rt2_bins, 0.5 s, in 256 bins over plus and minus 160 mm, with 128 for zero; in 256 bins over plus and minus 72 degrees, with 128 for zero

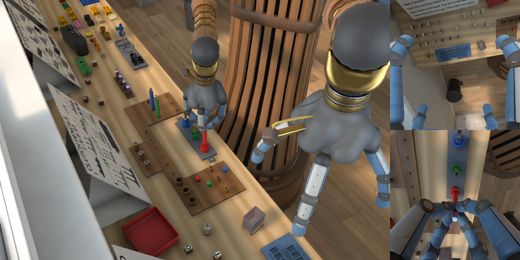R 508 -26 137, 1 0 -100, -25 97 0, 10, tips 0 -15 178, 15 0 178, 0 15 179, -14 0 178. L 849 359 480, 0 0 -100, 0 -100 0, 195, tips 0 110 179, 110 0 179, 0 -110 179, -110 0 179. Camera 1302 361 1020, -61 -33 -72, -45 89 -2

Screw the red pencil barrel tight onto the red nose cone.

0 128 128 129 129 128 36 255 128 128 128 128 128 128 128 128 128 128 128 128 128 128 128 128 128 128 0 128 128 128 128 128 128 128 128 128 128 128 128
